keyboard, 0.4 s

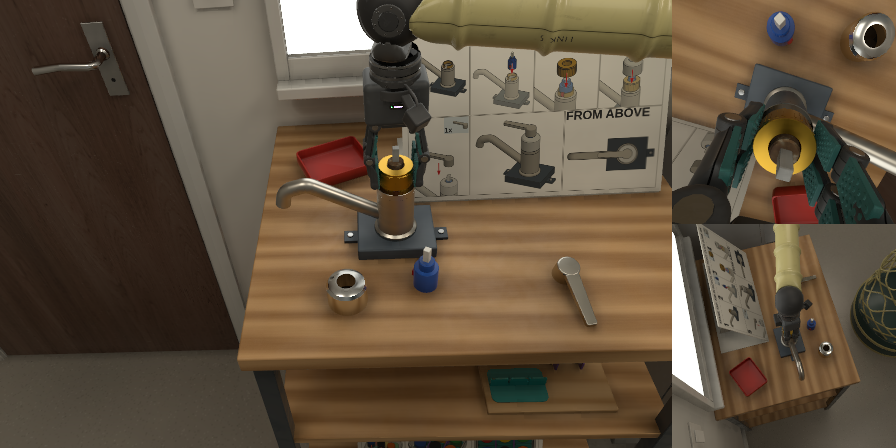R 50 473 608, 1 100 0, -100 1 0, 48. Camera 1450, -5 69 72, 100 7 0

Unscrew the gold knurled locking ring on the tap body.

> q26 z15
